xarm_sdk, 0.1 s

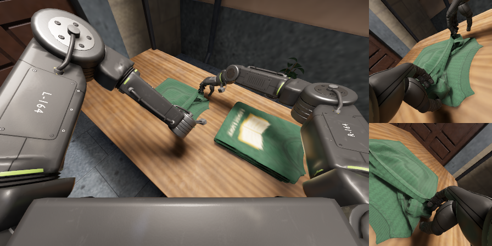R 655 -120 879, 7 9 -99, 62 77 12, 35, tips 12 16 105, 18 63 105, 3 63 105, -11 63 102, -23 65 92. L 459 16 879, 16 -4 -99, -94 -30 -14, 35, tips 12 -15 104, 18 -63 105, 3 -63 105, -11 -64 102, -23 -65 92. Base. Head 0 56. Camera 126 -1 1361, 56 0 -83, 0 -100 0
right.set_servo_cartesian([655.0, -120.5, 879.2, 173.2, 0.0, 141.1])
right.set_gripper_position(367)
right.move_thumb(12.4, 15.7, 104.5)
right.move_index(17.7, 63.0, 105.4)
right.move_middle(3.1, 63.1, 105.2)
right.move_ring(-10.8, 63.2, 102.3)
right.move_little(-23.3, 65.0, 91.7)
left.set_servo_cartesian([459.3, 16.1, 879.4, -171.8, -4.6, -73.1])
left.set_gripper_position(373)
left.move_thumb(12.4, -15.4, 104.3)
left.move_index(17.5, -63.3, 105.2)
left.move_middle(3.1, -63.4, 105.1)
left.move_ring(-10.6, -63.8, 102.3)
left.move_little(-23.4, -65.3, 92.0)
base.move(0.0, 0.0, 0.0)
head.move(-0.1, 56.0)

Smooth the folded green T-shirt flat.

right.set_servo_cartesian([654.0, -117.9, 896.1, 176.1, 0.3, 141.1])
right.move_thumb(12.5, 15.5, 104.5)
right.move_index(17.6, 63.0, 105.4)
right.move_middle(3.2, 63.2, 105.2)
right.move_ring(-10.8, 63.4, 102.3)
right.move_little(-23.3, 65.8, 91.7)
left.set_servo_cartesian([462.9, 14.2, 896.7, -174.1, -4.9, -72.4])
left.set_gripper_position(374)
left.move_thumb(12.5, -15.2, 104.3)
left.move_index(17.4, -63.6, 105.3)
left.move_middle(3.1, -63.5, 105.1)
left.move_ring(-10.6, -63.9, 102.2)
left.move_little(-23.4, -65.4, 92.0)
base.move(-0.1, -0.1, 0.0)
